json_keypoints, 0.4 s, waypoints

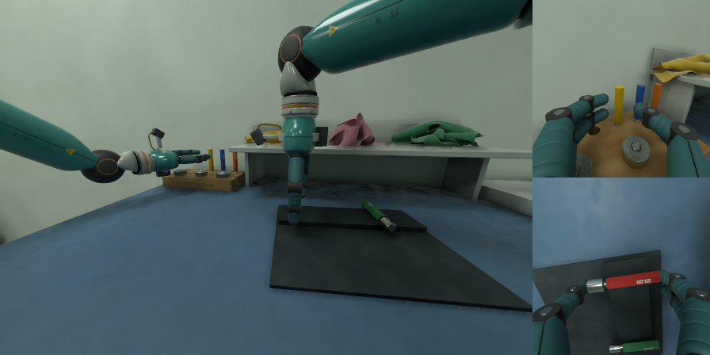R 488 113 891, 0 0 -100, 98 21 0, 95, tips 0 -52 147, 12 56 147, -12 64 147. L 617 458 940, 98 -22 -1, -22 -98 1, 34, tips 0 26 145, 12 -25 146, -12 -25 146. Base. Head 24 14. Camera 188 38 1014, 88 40 -25, 41 -91 0
{"right": {"points": [488.5, 113.3, 1010.6, 432.3, 100.8, 890.7, 544.6, 124.6, 890.5], "thumb": [0.0, -52.1, 147.5], "index": [11.5, 56.0, 147.3], "middle": [-11.5, 63.5, 146.7]}, "left": {"points": [499.8, 484.6, 941.5, 610.9, 431.9, 940.2, 622.8, 484.2, 939.7], "thumb": [0.0, 25.6, 145.1], "index": [11.5, -25.3, 146.2], "middle": [-11.5, -25.0, 146.4]}, "base": [0.0, 0.0, 0.000], "head": [0.420, 0.248]}

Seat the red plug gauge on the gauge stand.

{"right": {"points": [485.8, 101.3, 1068.9, 437.5, 89.1, 948.9, 534.1, 114.2, 949.0], "thumb": [0.0, -44.2, 147.7], "index": [11.5, 46.9, 148.1], "middle": [-11.5, 63.6, 146.6]}, "left": {"points": [413.9, 444.6, 988.5, 508.7, 366.6, 995.3, 531.5, 411.1, 975.5], "thumb": [0.0, 25.7, 145.1], "index": [11.5, -25.4, 146.2], "middle": [-11.5, -25.1, 146.4]}}
